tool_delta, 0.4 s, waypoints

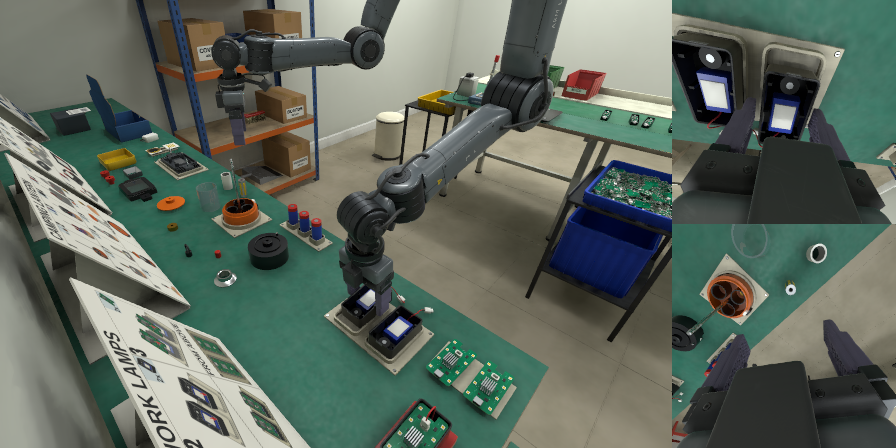R -270 365 964, 0 100 0, -18 0 98, 94. L 64 534 504, 9 99 9, -69 0 72, 68. Base. Camera 575, 0 57 82, 100 0 0

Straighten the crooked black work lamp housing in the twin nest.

R500500500 L500499505500500500484 B500500500
